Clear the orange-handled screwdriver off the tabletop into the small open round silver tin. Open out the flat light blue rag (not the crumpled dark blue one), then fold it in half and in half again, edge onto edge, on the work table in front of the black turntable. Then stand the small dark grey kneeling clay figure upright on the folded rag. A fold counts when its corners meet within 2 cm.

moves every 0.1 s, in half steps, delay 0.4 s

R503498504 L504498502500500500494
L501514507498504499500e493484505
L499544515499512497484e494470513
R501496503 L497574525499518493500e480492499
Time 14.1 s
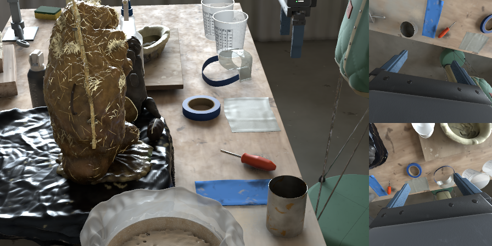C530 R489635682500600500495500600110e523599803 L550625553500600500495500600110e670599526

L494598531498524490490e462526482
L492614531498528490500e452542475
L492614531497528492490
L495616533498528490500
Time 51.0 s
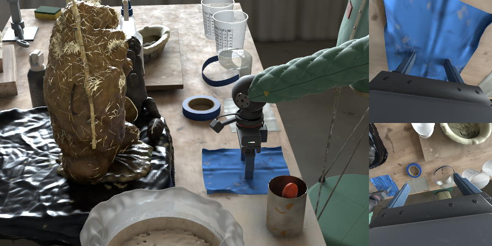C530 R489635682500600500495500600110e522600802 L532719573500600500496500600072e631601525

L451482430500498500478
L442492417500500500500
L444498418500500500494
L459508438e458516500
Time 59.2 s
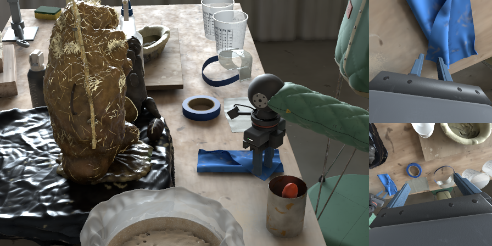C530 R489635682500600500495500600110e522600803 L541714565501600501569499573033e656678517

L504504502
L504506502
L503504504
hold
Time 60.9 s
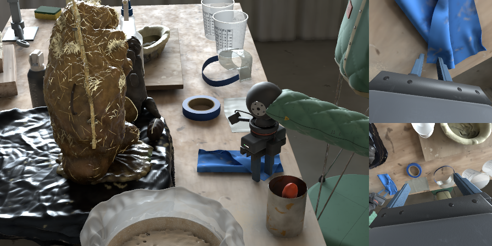C530 R489635682500600500495500600110e522600803 L541719564502600501578497563010e656678517

L503500504
hold
hold
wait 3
L504478506486490507500
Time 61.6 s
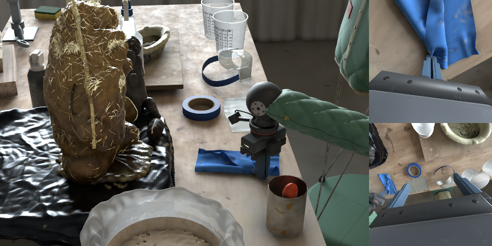C530 R489635682500600500495500600110e522600803 L541719564502600501578497563002e656678517

L506458512473478516500
L510446520466474519500
L514442527465472519500
L516450532465472519500
L518460537465472519500
L518476537465474517500e439332493
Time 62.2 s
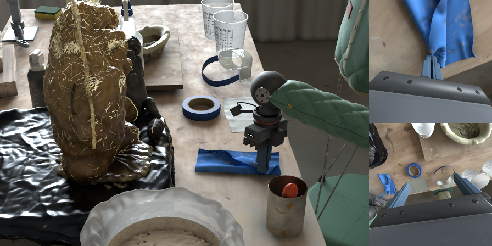C530 R489635682500600500495500600110e522600803 L542712567494599484568516571002e655675516

L518486537468474516500e422326505
L517494539471474515500e399344521
L516504536471474515500
L515514534470476517500
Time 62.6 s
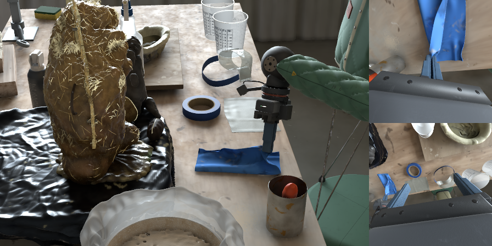C530 R489635682500600500495500600110e522600803 L545704574487589457548544576002e646650514

L513524528468476516500
L511532523468474516500
L508534520473476516500e351462566
L507532514475478515500e365470569
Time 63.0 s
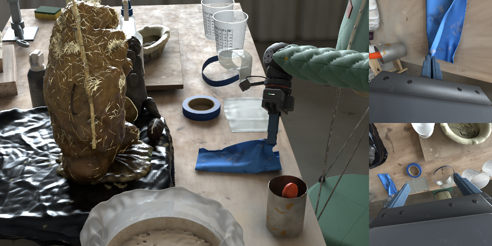C530 R489635682500600500495500600110e522600803 L548705581487575435528566570002e623620520

L505520507482484509500e402476557
L505506504
hold
R504496500
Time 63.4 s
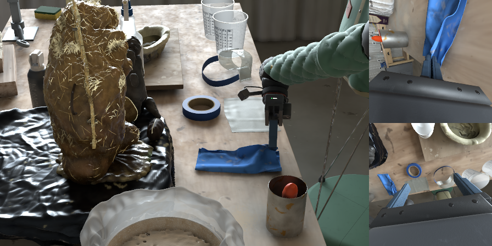C530 R489635682500600500495500600110e522600802 L550713585492557418508582557002e591608535

L502496501
L499498502499500502515
R500498504
L502496501500500500500
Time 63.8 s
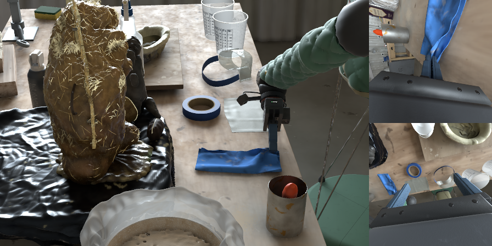C530 R490634682500600500495500600110e522600802 L550715586494555417505584554002e587607538

hold
L504496502500500500503
L499486511e483484516
L493470523501496503504e472454535
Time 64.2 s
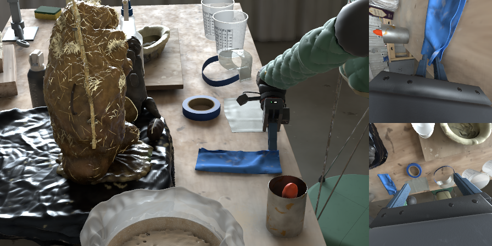C530 R489635682500600500495500600110e522600802 L550715586494555416504584554017e586607538

L483464521509482509500e483434541
L472470507520462518503e506426534
L463474494526450524500e529450509
R504496500 L458478486528448525503e544496477
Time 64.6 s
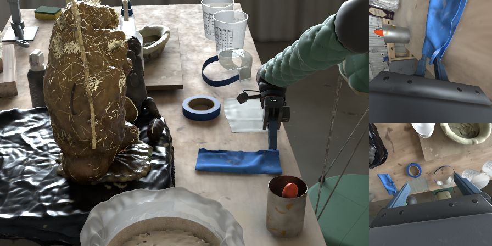C530 R489635682500600500495500600110e522600802 L549712588494555417503583555024e584602542

L454482485527448526500e544526463
R503498499 L451482486527448526504e540536462
L450484489528450525500e533536467
L448490493527448526500e525538472
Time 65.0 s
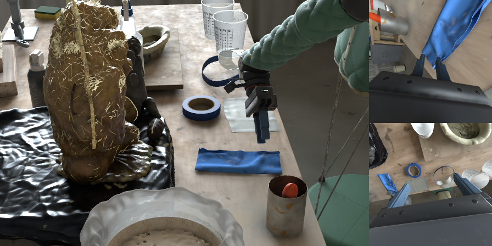C530 R489634682500600500495500600110e522600802 L541707587511569429471571564030e591592543

L446498492526450525500e516540476
L442502492526450525500e510542478
L437510492526448525500
L435516493527448526500
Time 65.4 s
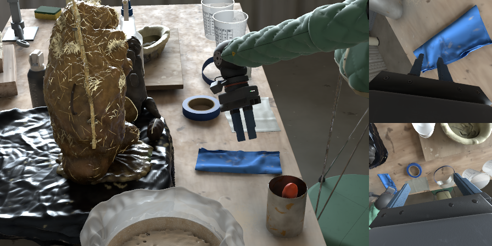C530 R489635682500600500495500600110e522600802 L530704584520585452434548558034e601599534

L434522495529448527500
L435522498527450526500
L445526498521458521500
L465528499514474513500
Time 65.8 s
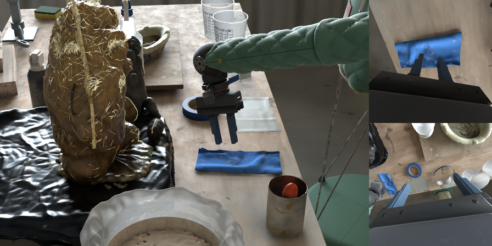C530 R489635682500600500495500600110e522600802 L516707582517596478409523534034e605608529

L482522500507486508500
L495508502
L501498503501500503500
hold
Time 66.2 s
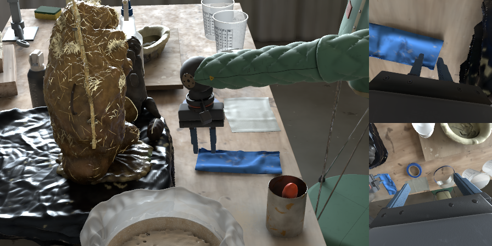C530 R489635682500600500495500600110e522600803 L504713582506600498400506506034e606614527

hold
L501506503500502500500
L497520505500506500500
L497520505500506500500
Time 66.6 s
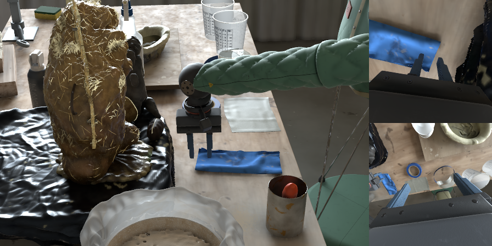C530 R490635682500600500495500600110e522600803 L503715582504600500400504504034e606615526

L501508503
L504500502
L504500502
L504500502
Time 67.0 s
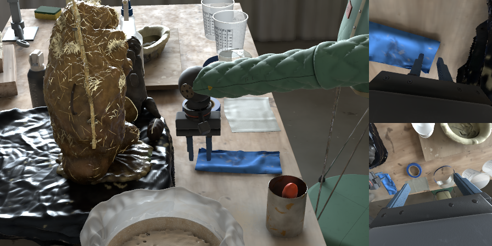C530 R489635682500600500495500600110e522600803 L502718582504600500400504507034e604615527

L502500501500500500466
L502502501
hold
hold
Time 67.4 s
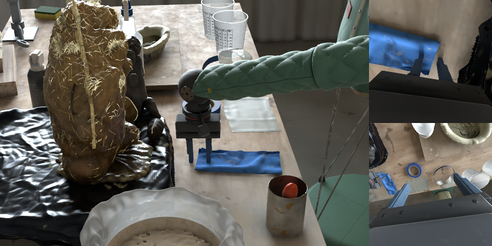C530 R490634682500600500495500600110e522600803 L502719582504600500400504507034e604616527

L502500501
hold
hold
L504492502499500502500
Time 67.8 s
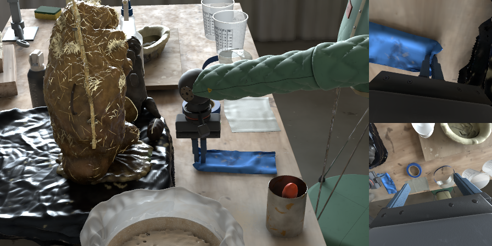C530 R489635682500600500495500600110e522600802 L502719582504600500400504507006e604616527

L508474502499500511500
L515456501501500521500
L525442499503500526500
L532436498502500528500
L538440498500500527500
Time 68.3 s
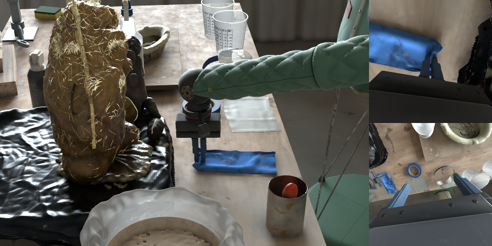C530 R489635682500600500495500600110e522600802 L503717582501600500400501507006e607616526

L546448497500500527500
L551460495500500527500
L553468496501500525500
L556476498501500525500
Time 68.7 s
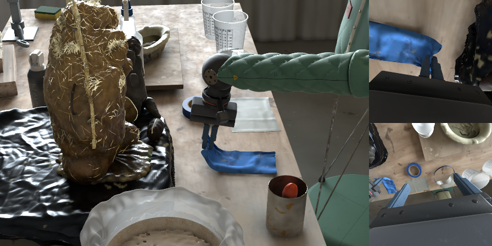C530 R490634682500600500495500600110e522600803 L509705581481598501402481507006e627626518

L557484496501500525500e584632505
L557494496501500525500e589610514
L563502494501500525500e600612523
L563512494502500528500e606622537
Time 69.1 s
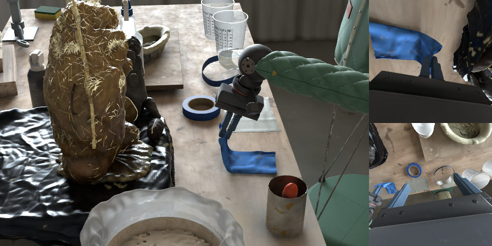C530 R489635682500600500495500600110e522600803 L520698580462592503408462507006e649656514

L557524496501500529500
L548532496500500527500
L537536498501502525500
R500498504 L529536500500502522500e569596564
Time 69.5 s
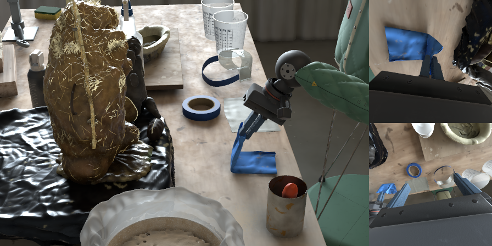C530 R489635682500600500495500600110e522600803 L533699579444583504417444506006e672683520

L520534501502500519500
R501498503 L515534501503500517500
L513532502501500516500
L508524502500500513500
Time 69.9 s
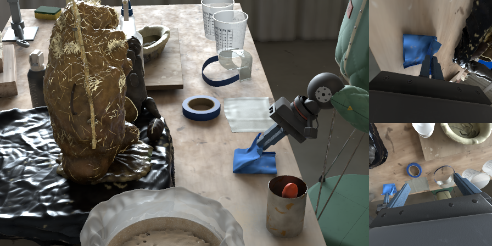C530 R490635682500600500495500600110e522600803 L541707577430571505429430506006e692707533

L504510500
hold
hold
hold
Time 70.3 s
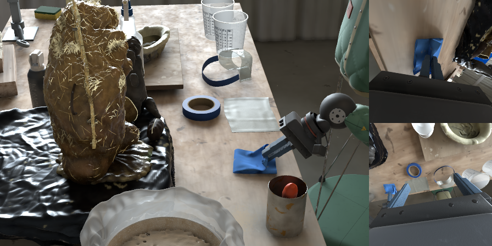C530 R489635682500600500495500600110e522600802 L544714577422562506438422505006e703719544

L503496504500500500513
hold
hold
hold
hold
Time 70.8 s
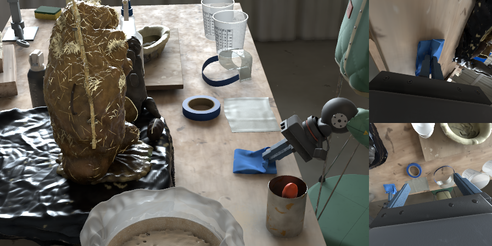C530 R489635682500600500495500600110e522600802 L544714577422562506438421505006e703719545

hold
hold
hold
L508488502
L516472503499500497500
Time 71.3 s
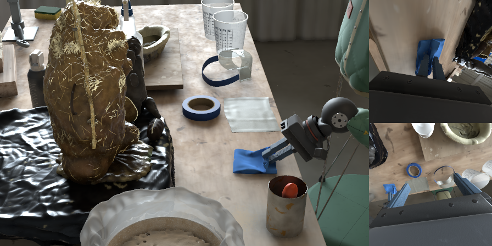C530 R489635682500600500495500600110e522600802 L544714577422562506438421505019e703719545

L519466507499500484500e467476471
L512472517498500463497e414470443
L505482522495500449493e373466428
L502488523496500447500e365456431
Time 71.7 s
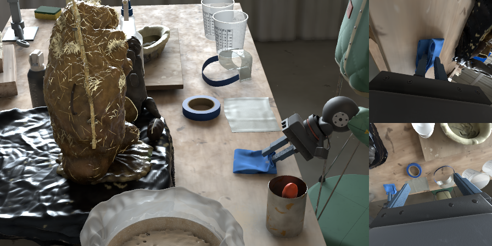C530 R489635682500600500495500600110e522600802 L545712577422562506438422505019e704718545

L502490523495500449500e376438434
L505494522496500452496e394400434
L510496520496500452500
L513500519496500452500e413356441
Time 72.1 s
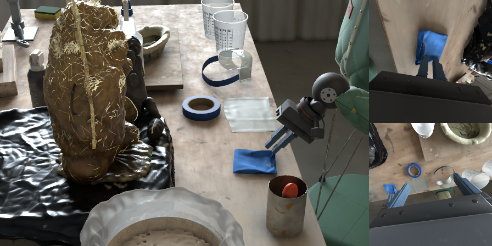C530 R489635682500600500495500600110e522601802 L547708581447584505416446507012e682712532

L511500519497502454500e416354453
L510500516497502461500e425352466
L508498511499500475500e451390481
L506496505500498491503
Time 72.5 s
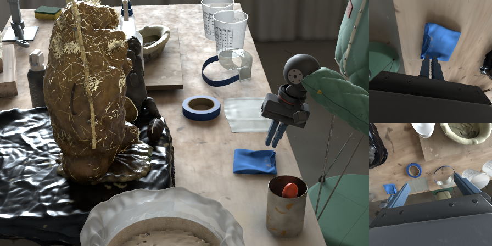C530 R490635682500600500495500600110e522600803 L548708586480598501402480508006e661687519

L506496501501500498503
L504496500500500500503
hold
R501498503
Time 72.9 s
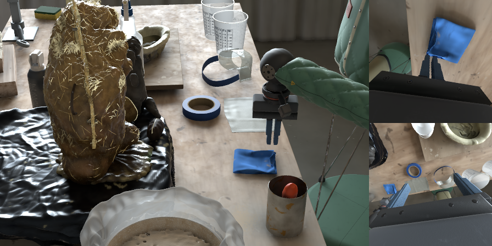C530 R489635682500600500495500600110e522600803 L549709588500600499400500508006e651668515

hold
hold
L504496502500502500503
L504496502500502500503
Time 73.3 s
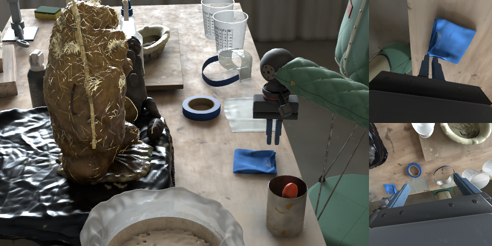C530 R489635682500600500495500600110e522600803 L550709587500600499400500508009e651667515

L498490504500500500507
L489474510497498501500
L481456516495496502516
L474438521493496501500e449320505
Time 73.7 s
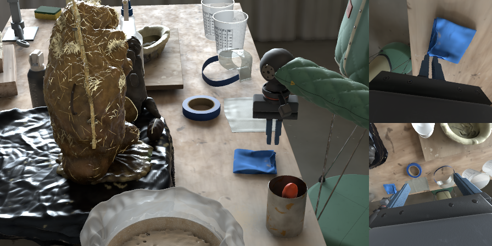C530 R489635682500600500495500600110e522600803 L550709588500600500400500509012e651668515

L467430522491496500500e440336514
L462424528492496498513e431354525
L456418532491496500500
L445410536490494502512
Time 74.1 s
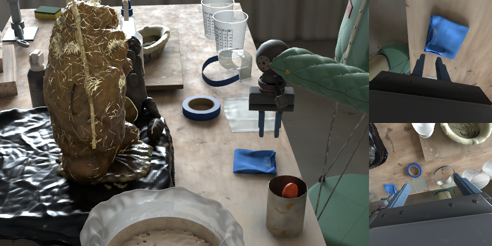C530 R489635682500600500495500600110e522600803 L545701590499600496400500507028e644642514

L440416542491494500500
L433422548491496500508
L426430553491496500500e404392572
L423440554493496501508e403414573
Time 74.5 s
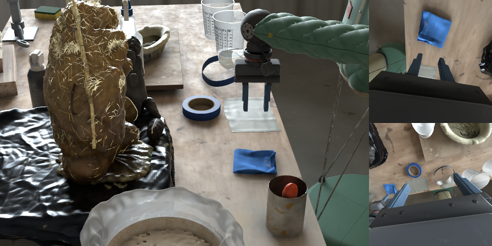C530 R489635682500600500495500600110e522600802 L535683597500599489400500503053e630610522

L417448558493496501500e400424579
L417454558493496501508e404438580
L414454559493498501500
L412456555495498502508
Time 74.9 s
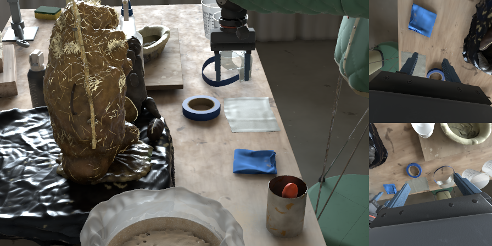C530 R489635682500600500495500600110e522600802 L519669608501598482400501499069e612585538

L409460547495496502500e404492563
L406466535493496501500e400526543
L400474523e401544535
L405480514e416534537
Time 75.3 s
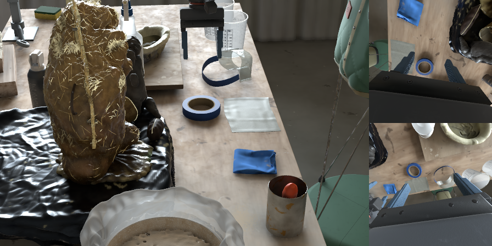C530 R489635682500600500495500600110e522600802 L499659621501597477400501497085e594572556

R504496502 L405484504e425522546
L411486502e432514550
L428490499e443516541
L447492495
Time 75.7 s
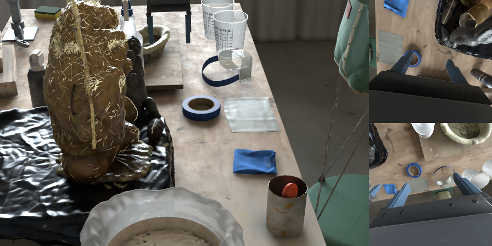C530 R489635682500600500495500600110e522600802 L478654626502597474400501495085e576577564

L476496495
hold
hold
hold
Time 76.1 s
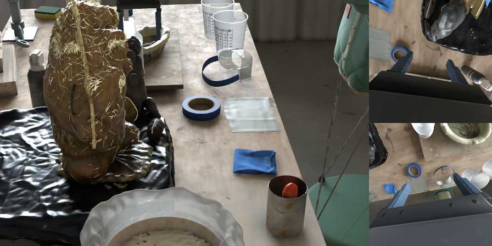C530 R489635682500600500495500600110e522600802 L461652626502597474400501495085e566578572

hold
L501506483
R501498503 L502516459
L503524444
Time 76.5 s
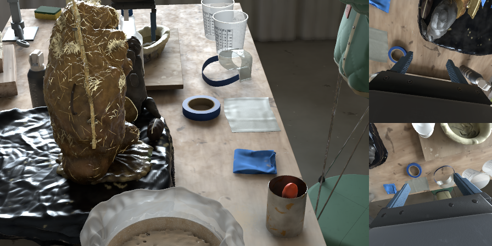C530 R490634682500600500495500600110e522599802 L460652626501597474400500495085e566578572

L503524442
L504518449
L505510462499500502495e494526484
L506506469
